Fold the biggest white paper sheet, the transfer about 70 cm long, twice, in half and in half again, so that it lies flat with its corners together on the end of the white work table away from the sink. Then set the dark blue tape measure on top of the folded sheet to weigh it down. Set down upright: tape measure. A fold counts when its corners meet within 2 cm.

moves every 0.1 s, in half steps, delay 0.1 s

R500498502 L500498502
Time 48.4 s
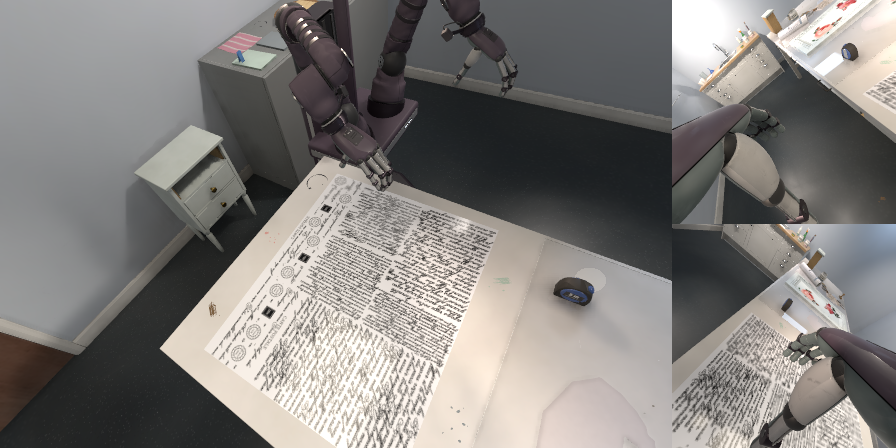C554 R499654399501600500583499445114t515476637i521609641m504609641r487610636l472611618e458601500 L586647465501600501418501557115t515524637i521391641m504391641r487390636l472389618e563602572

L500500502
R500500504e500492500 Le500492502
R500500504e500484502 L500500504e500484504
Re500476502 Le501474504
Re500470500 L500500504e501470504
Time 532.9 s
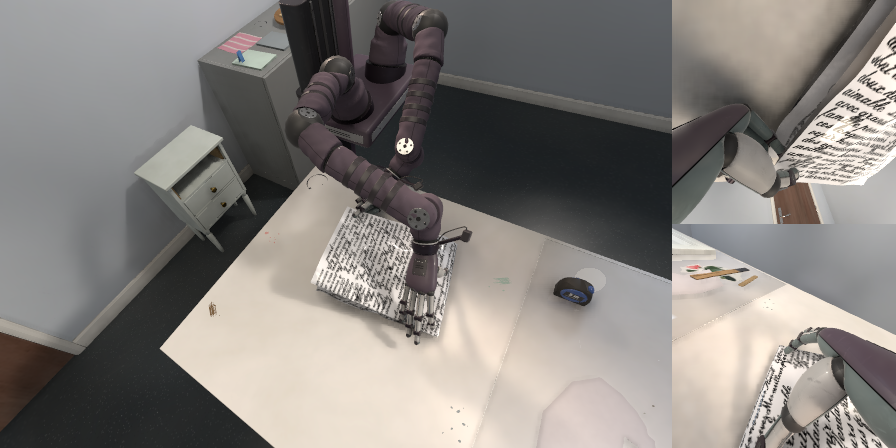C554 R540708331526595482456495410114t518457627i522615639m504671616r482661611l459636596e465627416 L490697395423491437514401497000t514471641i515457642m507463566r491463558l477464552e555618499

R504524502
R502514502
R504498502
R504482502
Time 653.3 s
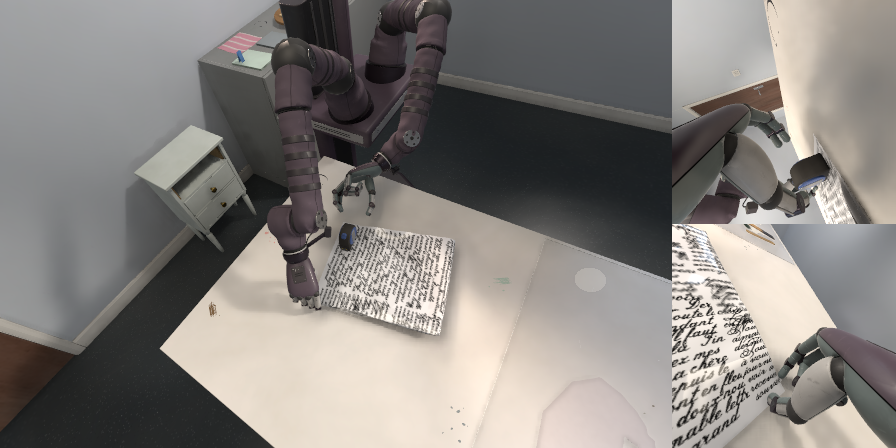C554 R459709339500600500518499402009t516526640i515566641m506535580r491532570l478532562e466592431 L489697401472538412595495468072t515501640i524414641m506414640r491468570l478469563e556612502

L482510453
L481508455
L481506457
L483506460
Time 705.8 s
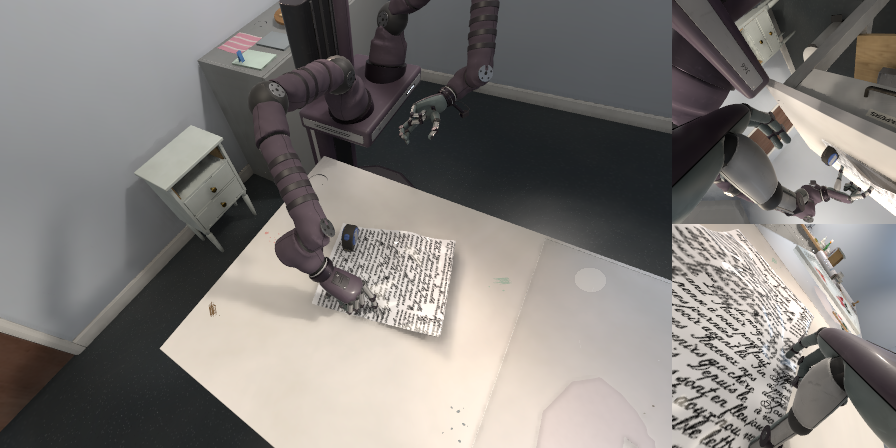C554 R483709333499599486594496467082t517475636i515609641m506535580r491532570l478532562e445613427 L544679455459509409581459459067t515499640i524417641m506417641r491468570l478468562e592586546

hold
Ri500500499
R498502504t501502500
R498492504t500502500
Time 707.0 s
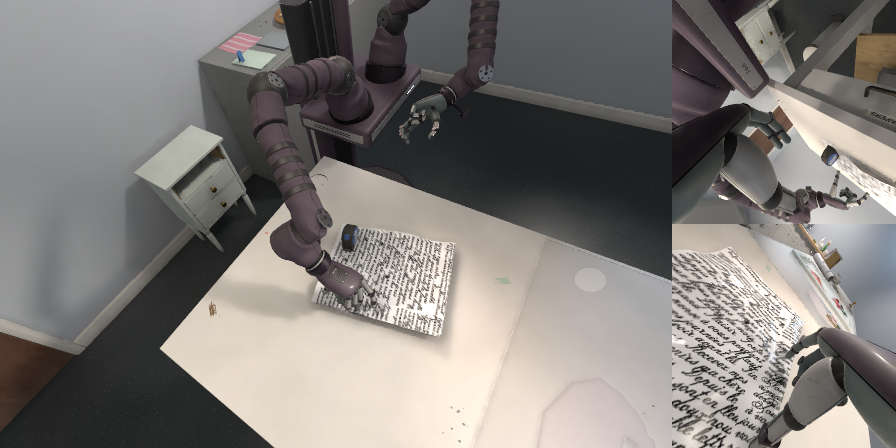C554 R483700333499599486594496466082t516475637i515609641m506535580r491532570l478532562e445608430 L544679455459509409581459459067t515499640i524417641m506417641r491468570l478468562e592586546

R479442504
R473434505
R467438506
R459450507500500498500
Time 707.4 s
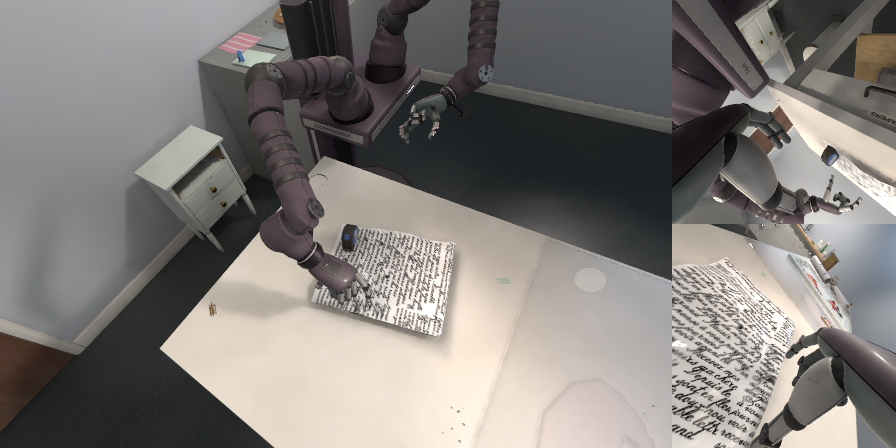C554 R479690333499599486594496466081t515476637i515609641m506535580r491532570l478532562e445604432 L544679455459509409581459459067t515499640i524417641m506417641r491468570l478468562e592586546

R450468510501500494500
R446482513501498490500
R436490516501498488500
R431494520504498486500
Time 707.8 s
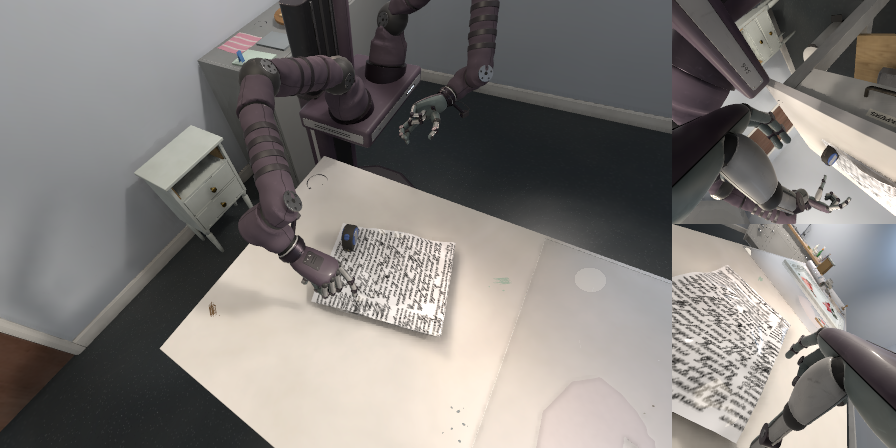C554 R471685335503599486594493467081t515476637i515609641m506535580r491532570l478532562e442602435 L544679455459509409581459459067t515499640i524417641m506417641r491468570l478468562e592586546

R423494523502498486500
R420496526502498484500
R414496530502498484500
R409496533502498484500
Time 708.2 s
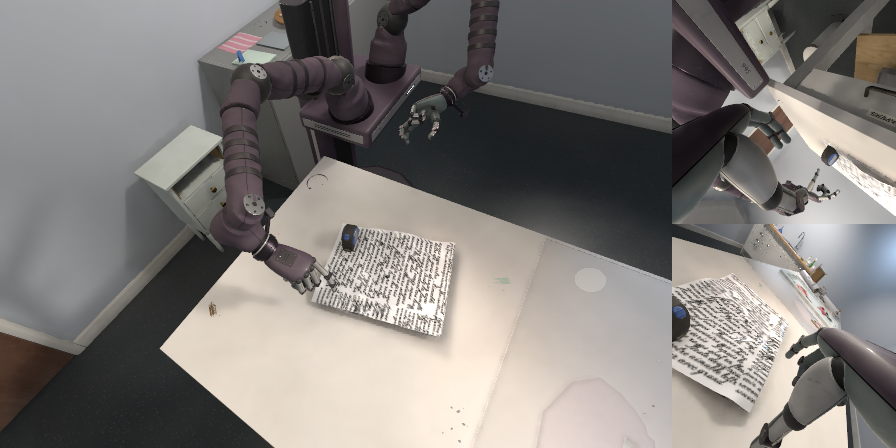C554 R458684338511599487593485468081t515476637i515609641m506535580r491532570l478532562e435606438 L544679455459509409581459459067t515499640i524417641m506417641r491468570l478468562e592586546

R407496535502498486500
R403496536502498486500
R405498537504498486500
R405500537504498486500
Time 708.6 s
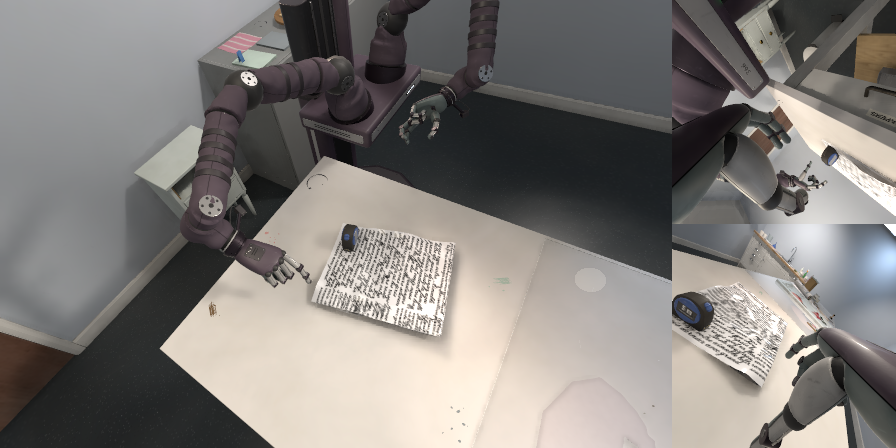C554 R442684344520597488592477469081t515476637i515609641m506535580r491532570l478532562e428611441 L544679455459509409581459459067t515499640i524417641m506417641r491468570l478468562e592586546

R411500537501498488500
R413498538501498490500
R421496537501498490500
R429496534501498492500
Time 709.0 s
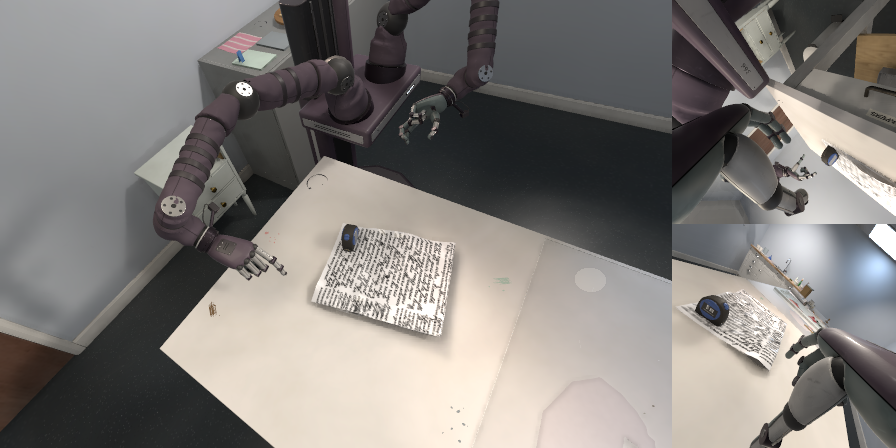C554 R426684350527596490591471470081t515476637i515609641m506535580r491532570l478532562e423618442 L544679455459509409581459459067t515499640i524417641m506417641r491468570l478468562e592586546

R451498524501500494500
R474498515
hold
hold
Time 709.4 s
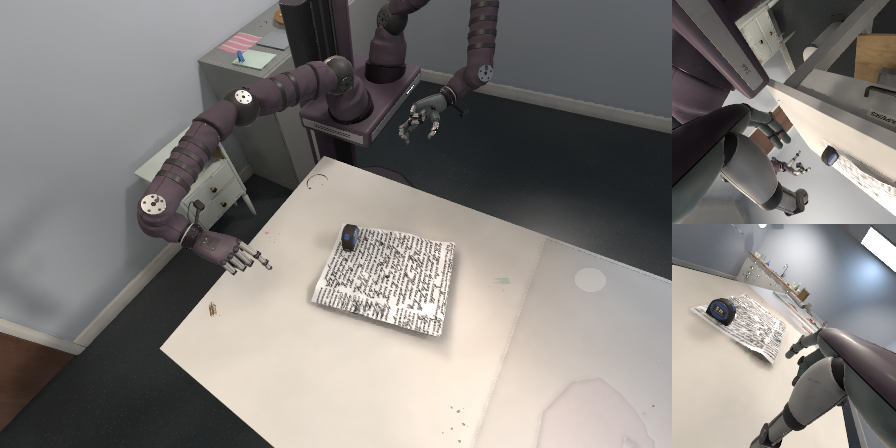C554 R418684354531595490590468470081t515476637i515609641m506535580r491532570l478532562e421624442 L544679455459509409581458459067t515499640i524417641m506417641r491468570l478468562e592586546

hold
hold
hold
hold
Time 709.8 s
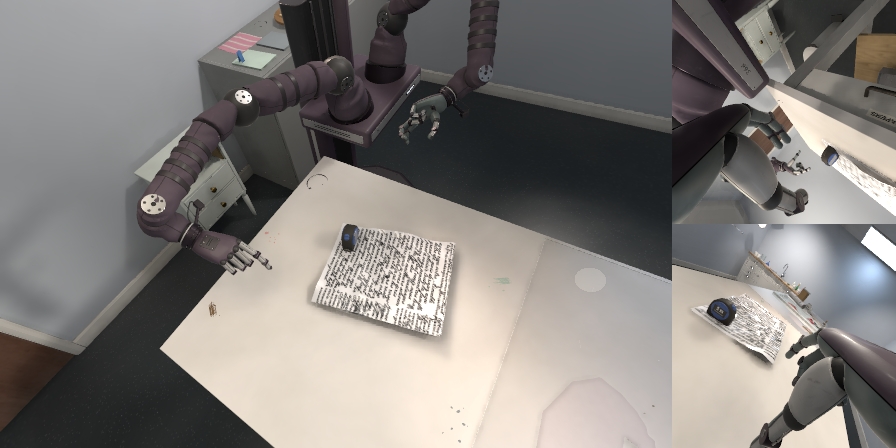C554 R418684354531595490590468469081t515476637i515609641m506535580r491532570l478532562e421624442 L544679455459509409581458459067t515499640i524417641m506417641r491468570l478468562e592586546

hold
hold
hold
hold
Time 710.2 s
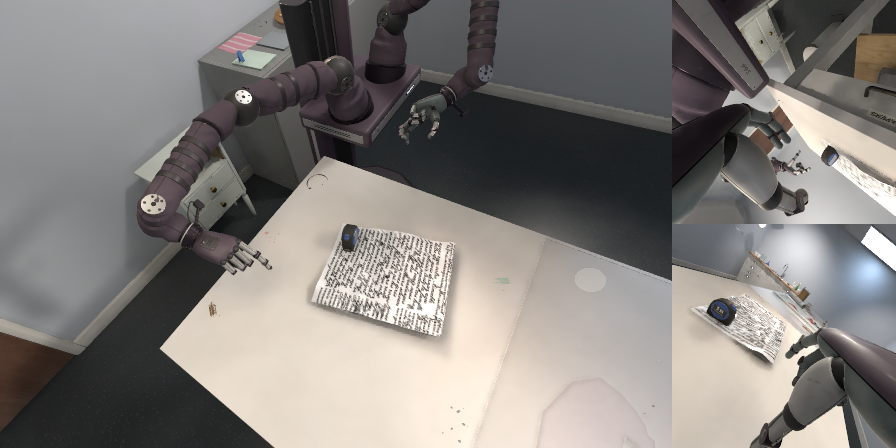C554 R418684354531595490590468469081t515476637i515609641m506535580r491532570l478532562e421624442 L544679455459509409581458459067t515499640i524417641m506417641r491468570l478468562e592586546

done
